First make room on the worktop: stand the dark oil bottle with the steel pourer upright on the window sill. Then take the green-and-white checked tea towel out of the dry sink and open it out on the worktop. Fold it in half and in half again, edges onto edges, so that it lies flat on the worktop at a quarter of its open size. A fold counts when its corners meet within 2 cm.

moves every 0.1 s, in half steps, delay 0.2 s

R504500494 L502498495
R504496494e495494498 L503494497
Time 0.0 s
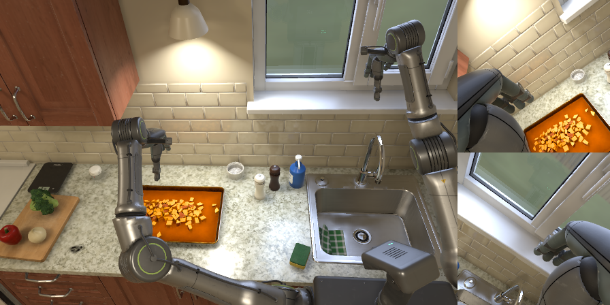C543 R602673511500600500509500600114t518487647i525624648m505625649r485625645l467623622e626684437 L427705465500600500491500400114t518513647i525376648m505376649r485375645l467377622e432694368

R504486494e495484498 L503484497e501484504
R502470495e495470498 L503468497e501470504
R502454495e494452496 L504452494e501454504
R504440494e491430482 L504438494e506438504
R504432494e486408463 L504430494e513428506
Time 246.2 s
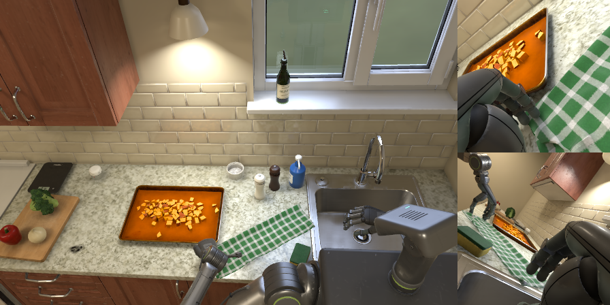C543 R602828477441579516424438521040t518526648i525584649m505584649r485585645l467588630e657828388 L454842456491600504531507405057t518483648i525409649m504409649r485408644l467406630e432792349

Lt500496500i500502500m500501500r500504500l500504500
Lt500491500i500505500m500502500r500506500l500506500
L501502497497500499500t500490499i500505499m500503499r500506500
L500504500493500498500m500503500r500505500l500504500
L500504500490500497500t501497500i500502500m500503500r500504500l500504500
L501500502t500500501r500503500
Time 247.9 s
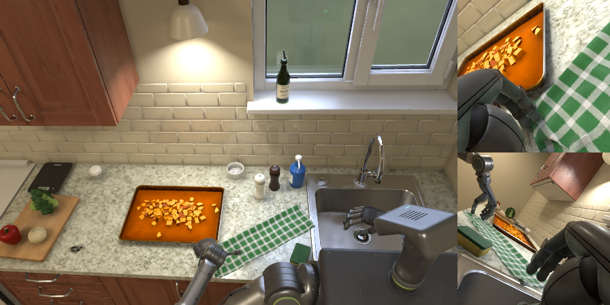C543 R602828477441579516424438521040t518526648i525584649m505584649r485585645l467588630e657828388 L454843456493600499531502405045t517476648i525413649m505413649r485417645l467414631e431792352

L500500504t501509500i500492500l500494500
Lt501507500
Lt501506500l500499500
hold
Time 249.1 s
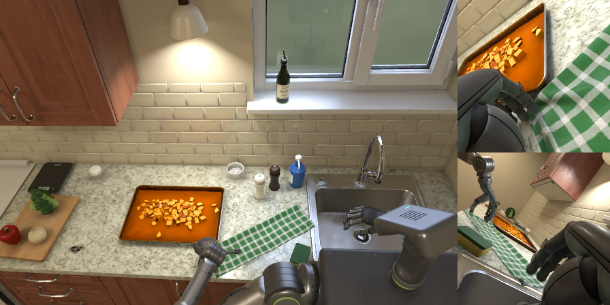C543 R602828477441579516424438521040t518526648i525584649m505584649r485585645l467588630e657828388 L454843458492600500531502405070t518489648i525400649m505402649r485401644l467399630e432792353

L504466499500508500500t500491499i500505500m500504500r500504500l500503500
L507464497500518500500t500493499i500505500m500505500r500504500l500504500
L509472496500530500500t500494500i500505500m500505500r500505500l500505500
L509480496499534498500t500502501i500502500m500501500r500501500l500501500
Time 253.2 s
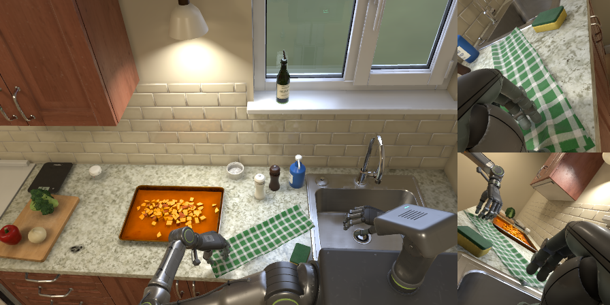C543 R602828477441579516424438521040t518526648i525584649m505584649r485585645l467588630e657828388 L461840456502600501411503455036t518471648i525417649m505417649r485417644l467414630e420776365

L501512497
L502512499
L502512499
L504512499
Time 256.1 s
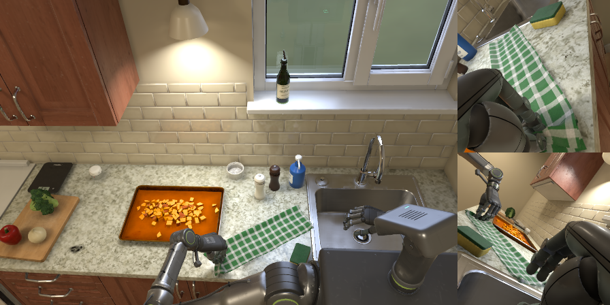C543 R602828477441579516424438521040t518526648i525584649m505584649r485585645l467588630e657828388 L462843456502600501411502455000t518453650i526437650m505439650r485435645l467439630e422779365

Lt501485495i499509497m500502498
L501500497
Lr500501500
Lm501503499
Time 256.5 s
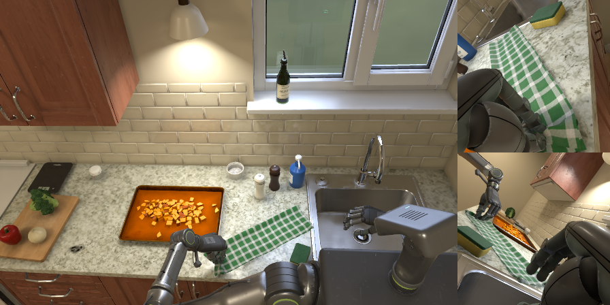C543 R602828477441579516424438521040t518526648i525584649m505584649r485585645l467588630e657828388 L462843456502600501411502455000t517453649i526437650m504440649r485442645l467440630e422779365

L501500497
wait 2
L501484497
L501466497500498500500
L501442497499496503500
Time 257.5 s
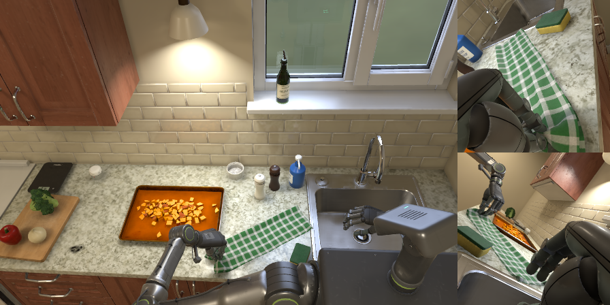C543 R602828477441579516424438521040t518526648i525584649m505584649r485585645l467588630e657828388 L461832456501600501412501452000t517453649i526437650m505439649r485442645l467440630e416767366

L501442497498496501500
L501464497
hold
L501492497
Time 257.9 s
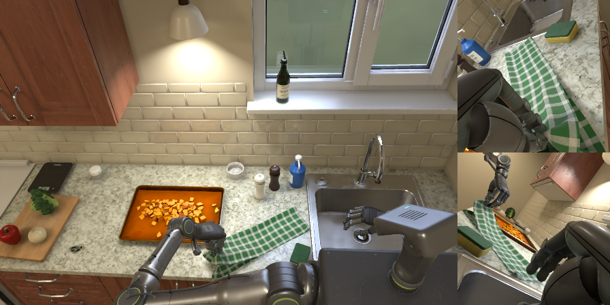C543 R602828477441579516424438521040t518526648i525584649m505584649r485585645l467588630e657828388 L461822456500600500413500450000t517453649i526437650m505439649r485442645l467440630e412754367

hold
hold
L500510494
L498526488502500499500
L495546482502498499500
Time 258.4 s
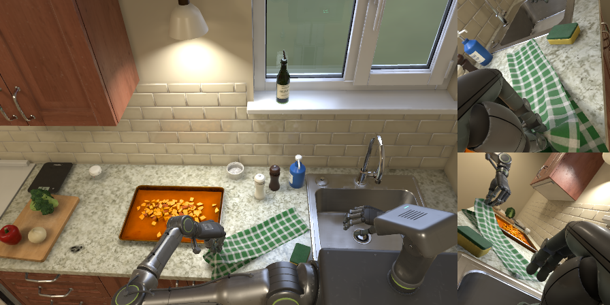C543 R602828477441579516424438521040t518526648i525584649m505584649r485585645l467588630e657828388 L461821456500600500413500450000t517453649i526437650m505439649r485442645l467440630e412753367

L492558479
L493562481502498499500
L494558485
L498550490
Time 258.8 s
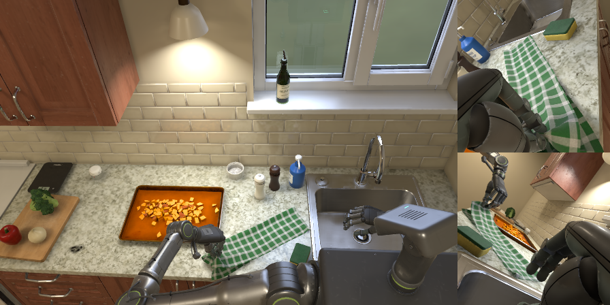C543 R602828477441579516424438521040t518526648i525584649m505584649r485585645l467588630e657828388 L460829454501600500414501449000t517453649i526437650m505439649r485442645l467440630e414761363

L500544494500498500500
L501538497
L501532497
L503520497
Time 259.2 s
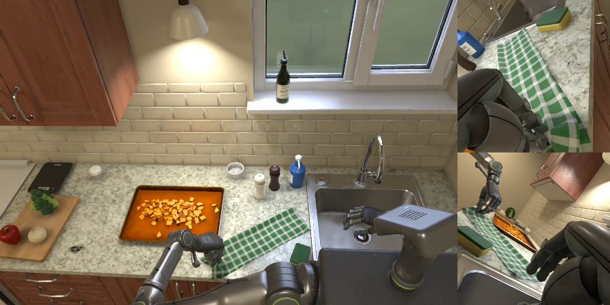C543 R602828477441579516424438521040t518526648i525584649m505584649r485585645l467588630e657828388 L459837452501600501414502449000t517453649i526437650m505439649r485442645l467440630e417770361

L503510497
hold
hold
hold
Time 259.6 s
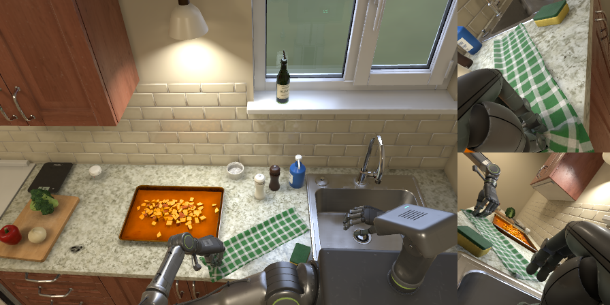C543 R602828477441579516424439521040t518526648i525584649m505584649r485585645l467588630e657828388 L460841452501600501414501448000t517453649i526437650m505439649r485442645l467440630e419773361

L499496498t502486496
Lt501493498i499502499m500497500r499494501l499495500
L497494497t501507499i499489500m500487500r500487501l498487501
Lt501517499i499487499m500480501r499473502l499479500
L498496494t501520500i500482500m500483500r500480500l501485500
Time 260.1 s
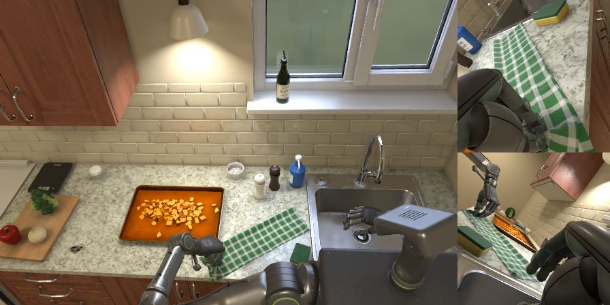C543 R602828477441579516424438521040t518526648i525584649m505584649r485585645l467588630e657828388 L459841452501600501414501448000t517453648i525435650m505435649r485436645l466434631e419772361

L498496494t500512500i500488499r500489499l501492499
L498496494l501494499
L498496494
L498498494
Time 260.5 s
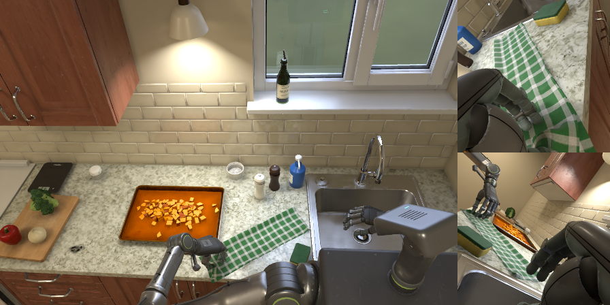C543 R602828477441579516424438521040t518526648i525584649m505584649r485585645l467588630e657828388 L459841452501600501414501448035t518471648i525418649m505418649r485417645l467418630e418771360

hold
hold
hold
hold
hold
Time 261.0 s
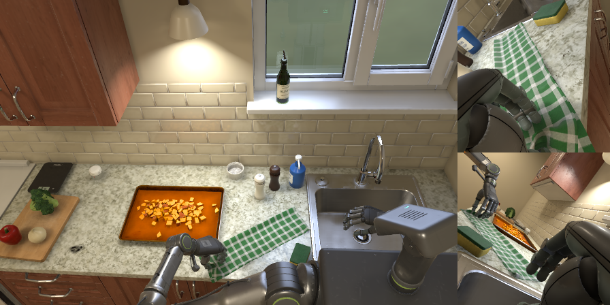C543 R602828477441579516424438521040t518526648i525584649m505584649r485585645l467588630e657828388 L458841451501600501414501448035t518471648i525418649m505418649r485417645l467415630e418771360

hold
L501498497
L501502497
L501506497
L501510497
L501510497
L501510497
L501510497
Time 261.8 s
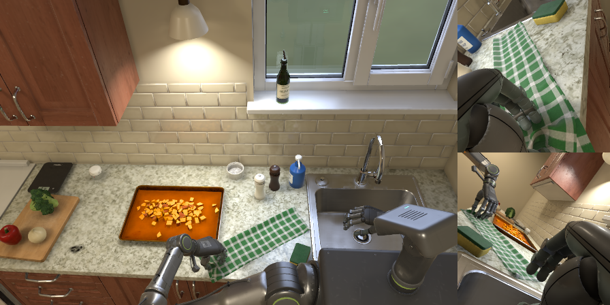C543 R602828477441579516424438521040t518526648i525584649m505584649r485585645l467588630e657828388 L458843451501600501414502448035t518471648i525418649m505418649r485417645l467415630e419773360

L501498497
hold
Lm500499500
hold
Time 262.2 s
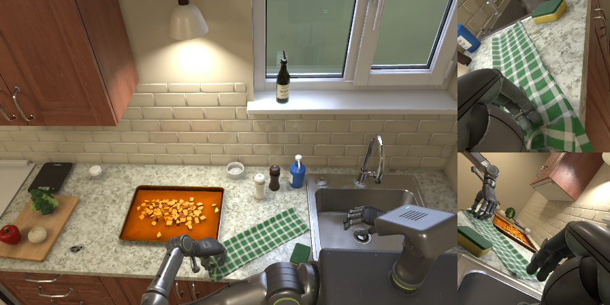C543 R602828477441579516424438521040t518526648i525584649m505584649r485585645l467588630e657828388 L458843451501600501414501448035t518471648i525418649m505418649r485417645l467415630e419773360

hold
Li500500501
Lt500499500r500502500l500501500
L504498499t500495500i500504500m500504500r500506500l500505500
L504500500i500507500
L507502502t500495500m500505500r500506499l500505500
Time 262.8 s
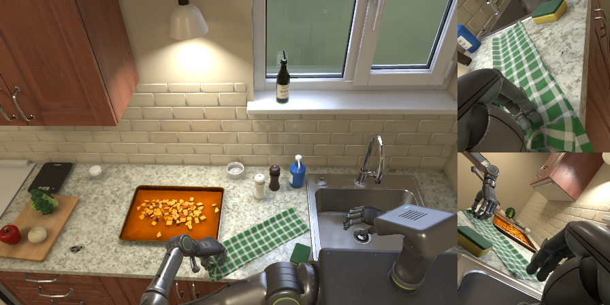C543 R602828477441579516424438521040t518526648i525584649m505584649r485585645l467588630e657828388 L458843451501600501414501448033t518470648i525419650m505418649r485419645l467416630e419773360

L507500502t500496500i500506500m500505500r500506499l500505500
L507502502t500496500i500507499m500504500r500506500l500505500
L507502502t500496500i500507499m500505500r501505500l500505500
L507500502t500496500i500506500m500505500r501505500l500505500
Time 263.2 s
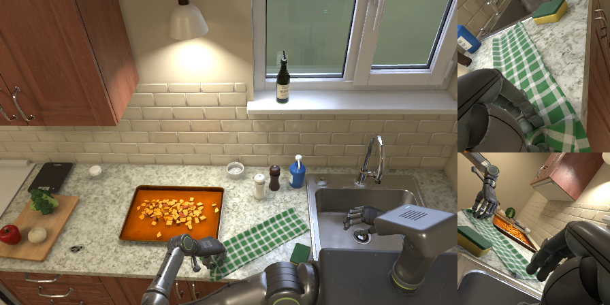C543 R602828477441579516424438521040t518526648i525584649m505584649r485585645l467588630e657828388 L459843452501600501414502449021t518464648i525426650m505425649r485427645l467423630e419774360

L507500502t500495500i500505500m500504500r500505500l500505500
L510502503t500495500i500505500m500505500r500505500l501505500
L510502503t500495500i500506500m500505500r500505500l501505500
L509500501t500495500i500505500m500504500r500505500l500505500
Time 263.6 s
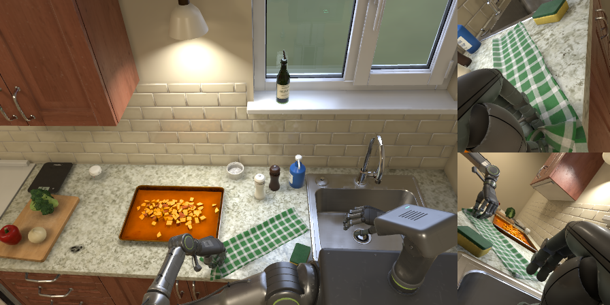C543 R602828477441579516424438521040t518526648i525584649m505584649r485585645l467588630e657828388 L460843452501600501414502448009t518459648i525433649m505431649r485434645l467430630e420775361

L507502502t500495500i500506500m500504500r500505500l500504500
L506502500t500494499i500506499m500504500r500505500l500505500
L504502500t500493499m500505500r500504500l500505500
Lt500492499m500505500l500505500
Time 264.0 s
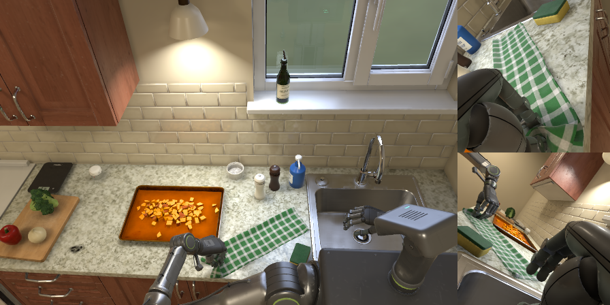C543 R602828477441579516424438521040t518526648i525584649m505584649r485585645l467588630e657828388 L461843453501600501414501448001t518456649i525439650m505436649r485440645l467436630e420776361

L502500499t500496499i500501500m500505500
L502502499t500492498i500504499m500501500
Lt501488497i500506498m500501499
Lt501484495i499508497m500502498
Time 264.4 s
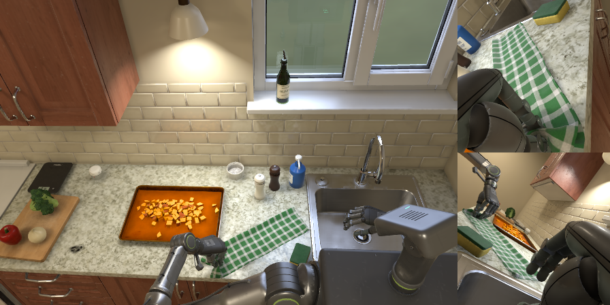C543 R602828477441579516424438521040t518526648i525584649m505584649r485585645l467588630e657828388 L461843453501600500414501449000t518456649i525440650m505441650r485442645l467440630e420776362

Li499508497
L502500499
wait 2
L504486499
L509472501
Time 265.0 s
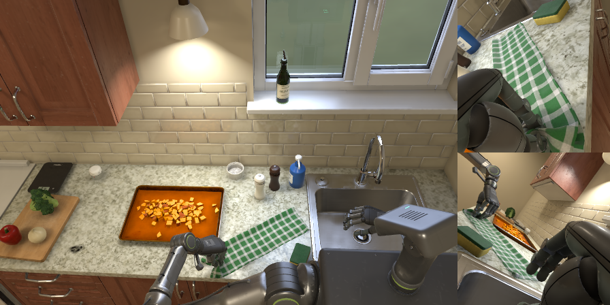C543 R602828477441579516424438521040t518526648i525584649m505584649r485585645l467588630e657828388 L461843453501600500414501449000t518455649i526440650m505441649r485442645l467441630e420776362

L515456505
L523446509
L531434514
L534430517
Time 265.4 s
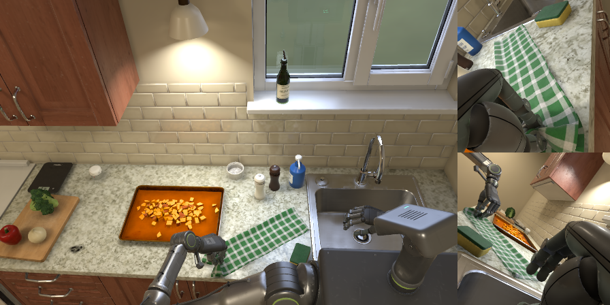C543 R602828477441579516424439521040t518526648i525584649m505584649r485585645l467588630e657828388 L462839454501600501414501448000t518454649i526439650m505441649r485442645l467441630e418772363

L532436518
L527450513
L517470506
hold
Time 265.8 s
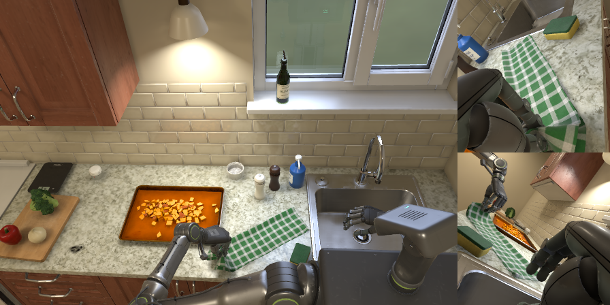C543 R602828477441579516424438521040t518526648i525584649m505584649r485585645l467588630e657828388 L467828457501600501414501448000t518454649i526439650m505441649r485442645l467441630e416767367

hold
hold
hold
hold
hold
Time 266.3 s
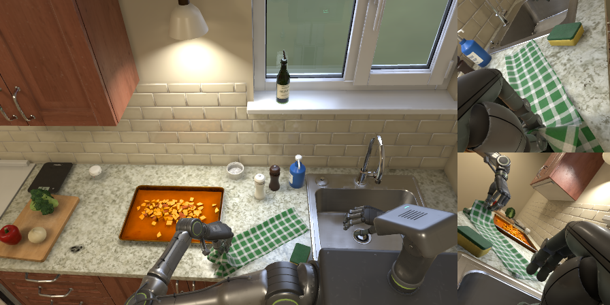C543 R602828477441579516424438521040t518526648i525584649m505584649r485585645l467588630e657828388 L469826458501600501414501448000t518454649i526439650m505441649r485442645l467441630e416766368

hold
L495508493
L487520488
L474538482
L466550479
L466556479
L474554482
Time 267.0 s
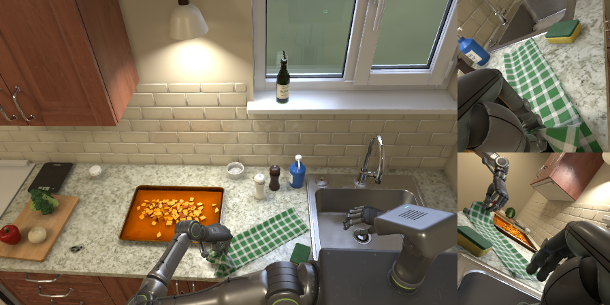C543 R602828477441579516424438521040t518526648i525584649m505584649r485585645l467588630e657828388 L466830456501600501414502449000t518454649i526439650m505441649r485442645l467441630e417768365

L484546487
L492538490
L497524493
hold
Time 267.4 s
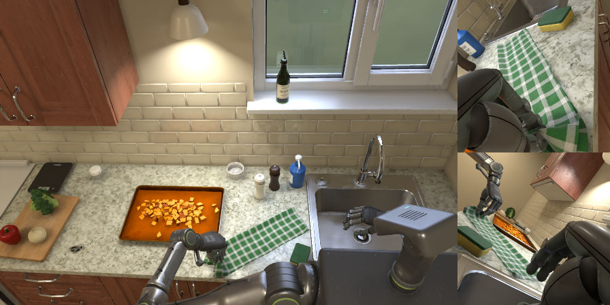C543 R602828477441579516424438521040t518526648i525584649m505584649r485585645l467588630e657828388 L462839454502600501414502449000t518454649i526439650m505441649r485442645l467441630e419773362

hold
L501498497
hold
hold
Lt501490497i499505498m500499500r500497500l499497501
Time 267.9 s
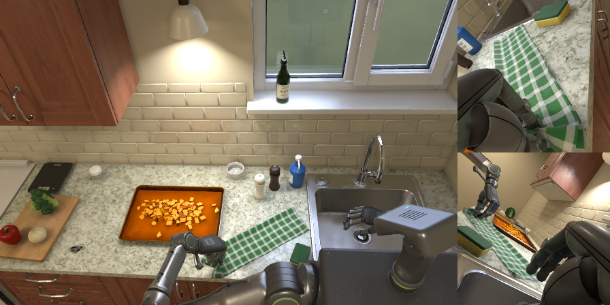C543 R602828477441579516424438521040t518526648i525584649m505584649r485585645l467588630e657828388 L461841453501600501414501448000t518454649i526439650m505441649r485442645l467441630e420775362

Lt500505499i500491501m500486501r500491500l497487502
L502496499t500521500i499476501m500476501r499471501l499472501
Lt500527500i499473500m500472501r500466501l501471499
Li499481499m500482500r500477499l502482499
Li500489498m500490499l502490499
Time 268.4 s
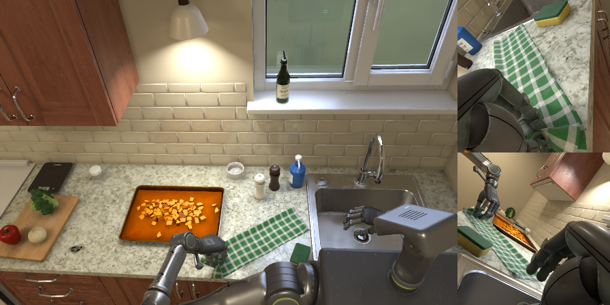C543 R602828477441579516424438521040t518526648i525584649m505584649r485585645l467588630e657828388 L461841453501600501414501449035t518471649i525419651m505418650r484416646l465415631e420775362

Li500495499
hold
hold
hold
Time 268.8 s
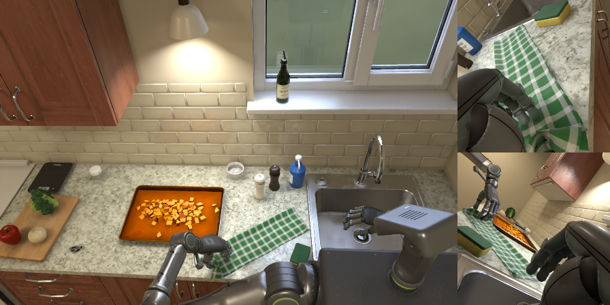C543 R602828477441579516424438521040t518526648i525584649m505584649r485585645l467588630e657828388 L461841453501600501414501448055t517481648i525408649m505408649r485407644l467405630e420774362

hold
hold
L501496497
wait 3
L501496497
hold
L501492497
L502486495500502500500
L505482490500506500500
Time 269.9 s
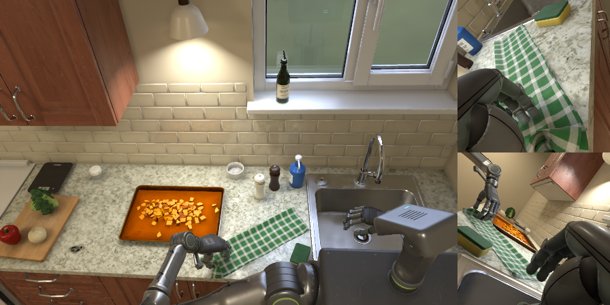C543 R602828477441579516424438521040t518526648i525584649m505584649r485585645l467588630e657828388 L461841453501600501414501448055t517481648i525408649m505408649r485407644l467405630e419774362

L506484481500510500500
L509490473500514500500
L509494467500516500500
L509498467500516500500
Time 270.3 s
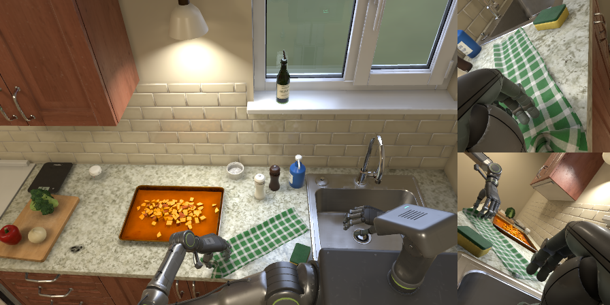C543 R602828477441579516424438521040t518526648i525584649m505584649r485585645l467588630e657828388 L461839452501600501412501452055t517481648i525408649m505408649r485407644l467405630e418771361

L508498469500514500500
L507500478500510500500
L504498488
hold
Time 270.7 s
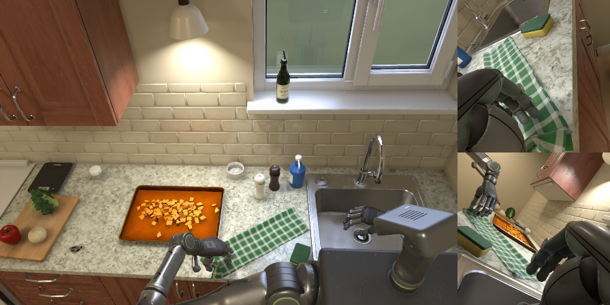C543 R602828477441579516424438521040t518526648i525584649m505584649r485585645l467588630e657828388 L463839447501600501409501459055t517481648i525408649m505408649r485407644l467405630e417769359

hold
hold
L504500494501506497500
L506502489501512497500
L511504483500520496500
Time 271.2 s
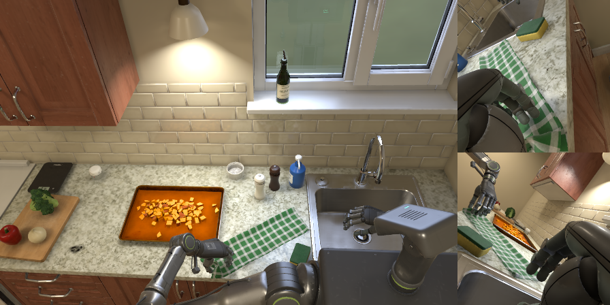C543 R602828477441579516424438521040t518526648i525584649m505584649r485585645l467588630e657828388 L463839446501600500408502461055t517481648i525408649m505408649r485407644l467405630e417769359

L511506479500524496500
L512504481502524495500
L511504483501518497500
L506502489501512497500
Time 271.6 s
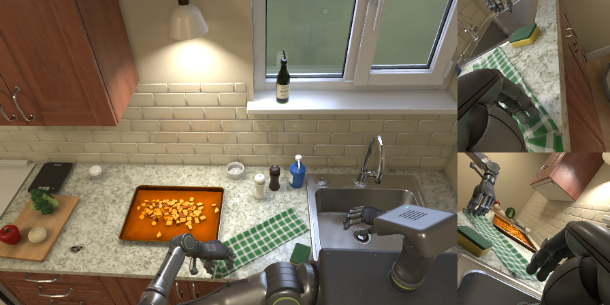C543 R602828477441579516424438521040t518526648i525584649m505584649r485585645l467588630e657828388 L464840444504600501404504471055t517481648i525408649m505408649r485407644l467405630e418772359

hold
L501498497500502500500
hold
hold
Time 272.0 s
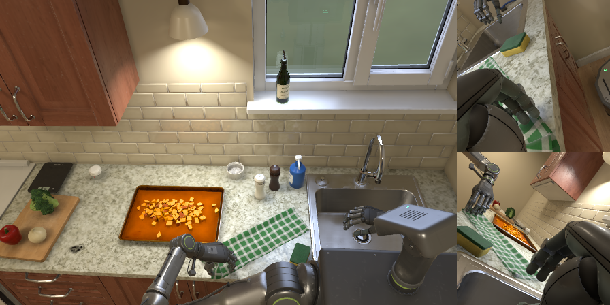C543 R602828477441579516424438521040t518526648i525584649m505584649r485585645l467588630e657828388 L465840442506600501403506478055t517481648i525408649m505408649r485407644l467405630e419773360

hold
L503500497
L503504497
L503508497
L501508497
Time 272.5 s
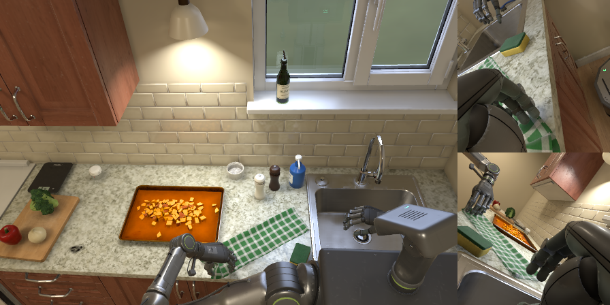C543 R602828477441579516424438521040t518526648i525584649m505584649r485585645l467588630e657828388 L465841442505600501403505478055t517481648i525408649m505408649r485407644l467405630e419773360

L501508497
L501510497
L501510497
L501498497
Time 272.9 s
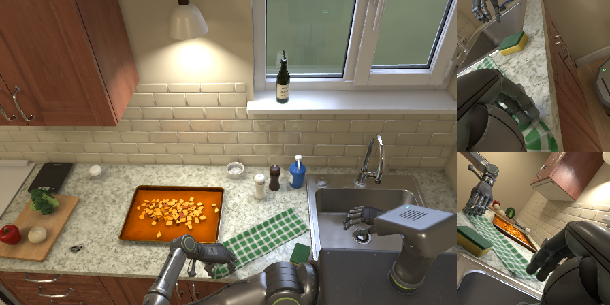C543 R602828477441579516424438521040t518526648i525584649m505584649r485585645l467588630e657828388 L465842442505600501403505478055t517481648i525408649m505408649r485407644l467405630e420775359

hold
Lt501500499
hold
Lt501500500
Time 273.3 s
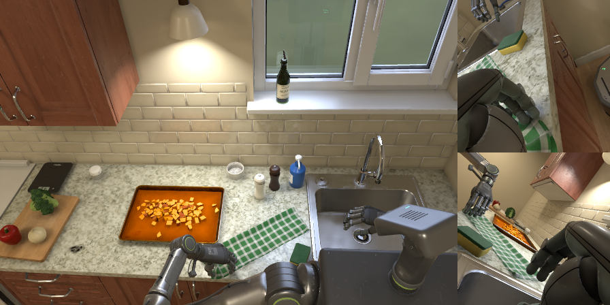C543 R602828477441579516424438521040t518526648i525584649m505584649r485585645l467588630e657828388 L465842442505600501403505478055t517481648i525408649m505408649r485407644l467405630e420775359

hold
Ll500499500
Lt500497500i500503500m500503500r500503500l500502500
L502498499t500495500i500505500m500505500r500505500l500503500
hold
Lt500496500i500504500m500504500r500505500l500503500
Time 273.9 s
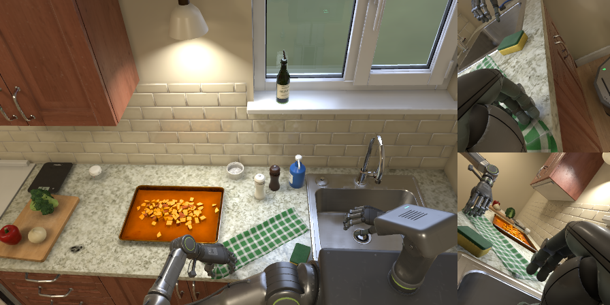C543 R602828477441579516424438521040t518526648i525584649m505584649r485585645l467588630e657828388 L465842442505600501403505478052t518480648i525410649m505409649r485409644l467406630e420775359

Lt500496500i500504500m500504500r500505500l500503500
Li500504500m500504500r500505500l500503500
Lt500496500i500504500m500504500r500504500l500503500
Lt500496500i500504500m500504500r500504500l500504500
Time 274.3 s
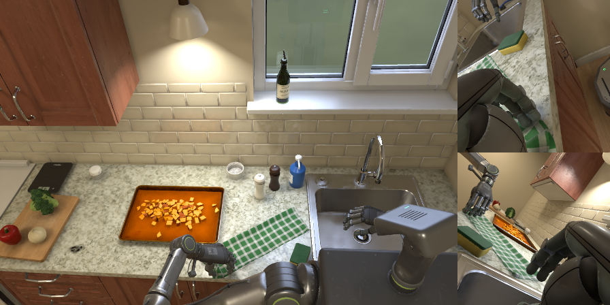C543 R602828477441579516424438521040t518526648i525584649m505584649r485585645l467588630e657828388 L465842442505600501403505478041t518475648i525416649m505415649r485415644l467410630e420775359

Lt500496500i500504500m500504500r500504500l500504500
Lt500496500i500504500m500504500r500504500l500504500
Lt500496500i500504500m500504500r500504500l500505500
Lt500496500i500504500m500504500r500504500l500505500
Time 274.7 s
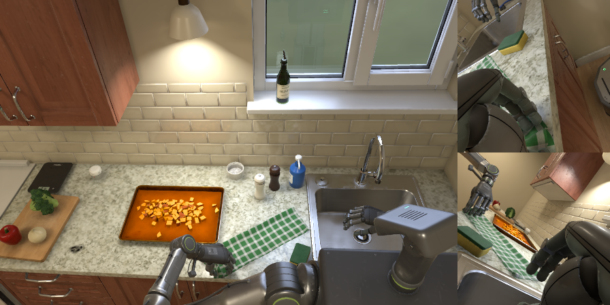C543 R602828477441579516424438521040t518526648i525584649m505584649r485585645l467588630e657828388 L465842442505600501403505478032t518470648i525421649m505420649r485421644l467414630e420775359

Lt500495500i500504500m500504500r500504500l500505500
Lt500495500i500504500m500504500r500504500l500506500
Lt500496500i500504500m500504500r500504500l500506500
Lt500495500i500505500m500504500r500504500l500506500
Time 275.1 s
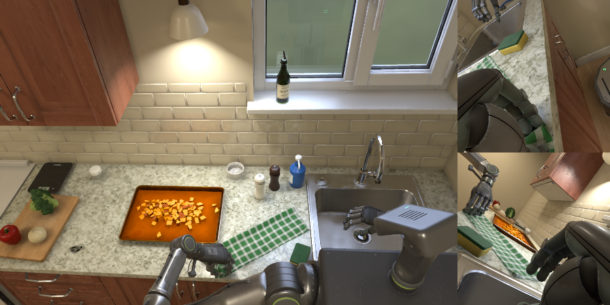C543 R602828477441579516424438521040t518526648i525584649m505584649r485585645l467588630e657828388 L465842442505600501403505478022t518465648i525426649m505425649r485426644l467421630e420775359

Lt500495500i500505500m500504500r500505500l500506500
L503500497t500495500i500505500m500505500r500505500l500506500
Lt500495500i500505500m500505500r500505500l501506500
L501502497t500495500i500505500m500505500r500505500l501506500
